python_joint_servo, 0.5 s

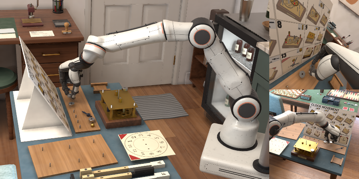R joints -13 31 78 -48 52 44, 796 102 46, 2 -2 -100, 90 -43 3, 9, tips 21 44 176, 22 84 178, 9 64 89, -14 60 80, -31 60 72. Torso joints 345. Base. Camera 70 1614 913, 25 -86 -45, -95 -31 7
arm.servo_j([-0.235, 0.537, 1.362, -0.836, 0.909, 0.772])
arm.gripper.move(0.009)
arm.move_thumb(0.021, 0.044, 0.176)
arm.move_index(0.022, 0.084, 0.178)
arm.move_middle(0.009, 0.064, 0.089)
arm.move_ring(-0.014, 0.060, 0.080)
arm.move_little(-0.031, 0.060, 0.072)
torso.move(0.345)
base.move(0.000, 0.000, 0.000)

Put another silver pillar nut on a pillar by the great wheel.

arm.servo_j([-0.247, 0.523, 1.336, -0.831, 0.954, 0.736])
arm.gripper.move(0.000)
arm.move_thumb(0.022, 0.055, 0.174)
arm.move_index(0.023, 0.075, 0.175)
arm.move_middle(0.009, 0.063, 0.089)
arm.move_ring(-0.014, 0.061, 0.080)
